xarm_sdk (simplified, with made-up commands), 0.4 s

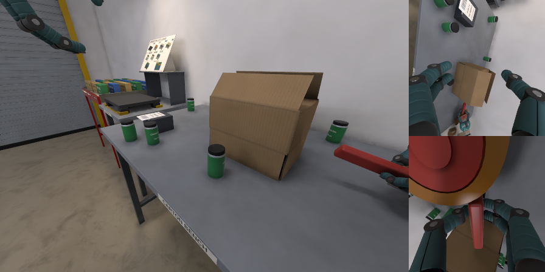R 441 -412 865, 59 8 -80, -70 54 -46, 16, tips 0 -17 145, 12 16 146, -12 16 146. L 521 217 1145, 72 -36 -59, 53 -26 80, 86, tips 0 52 146, 12 -51 147, -12 -51 146. Base. Head 0 26. Camera 200 0 1069, 90 0 -44, 0 -100 0
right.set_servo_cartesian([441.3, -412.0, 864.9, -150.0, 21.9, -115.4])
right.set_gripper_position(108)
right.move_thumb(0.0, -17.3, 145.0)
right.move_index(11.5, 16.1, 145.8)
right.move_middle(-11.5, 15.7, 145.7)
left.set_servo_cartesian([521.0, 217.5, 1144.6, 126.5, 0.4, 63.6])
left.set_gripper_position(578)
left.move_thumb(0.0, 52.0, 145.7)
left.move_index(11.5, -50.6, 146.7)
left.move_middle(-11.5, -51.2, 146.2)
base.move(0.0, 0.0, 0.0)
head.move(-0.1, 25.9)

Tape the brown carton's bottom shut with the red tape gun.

right.set_servo_cartesian([414.9, -406.4, 894.1, -131.3, 24.8, -107.9])
right.set_gripper_position(10)
right.move_thumb(0.0, 4.8, 134.6)
right.move_index(11.5, -0.1, 139.6)
right.move_middle(-11.5, -0.3, 139.6)
left.set_servo_cartesian([520.9, 217.6, 1144.5, 126.5, 0.3, 63.6])
left.set_gripper_position(581)
left.move_thumb(0.0, 52.4, 145.9)
left.move_index(11.5, -50.9, 146.7)
left.move_middle(-11.5, -50.8, 146.3)
base.move(0.2, 0.1, 0.0)
